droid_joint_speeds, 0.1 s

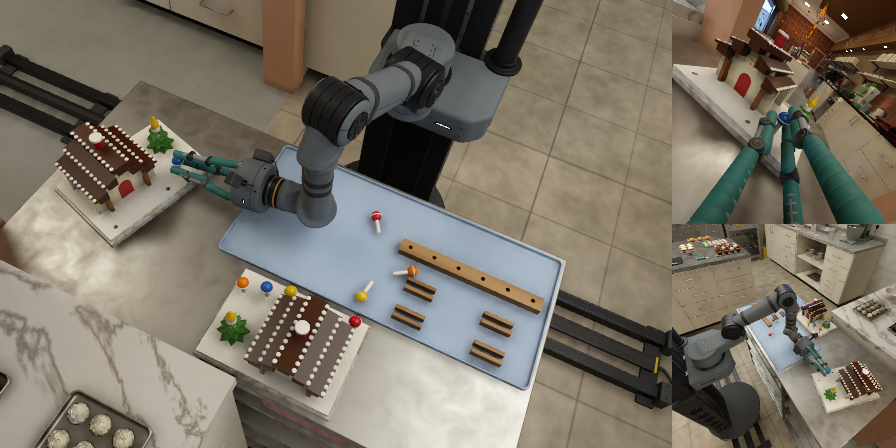R joints -8 21 59 122 -139 102 -108, 525 -340 68, 7 -99 -10, -22 -12 97, 22. Torso joints 654. Base. Camera 1061 177 1008, -50 -16 -85, -43 90 8

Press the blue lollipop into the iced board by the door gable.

[0.01, -0.01, 0.06, -0.02, -0.01, 0.02, 0.03, 0.90, 0.000, 0.000, 0.000, 0.00]
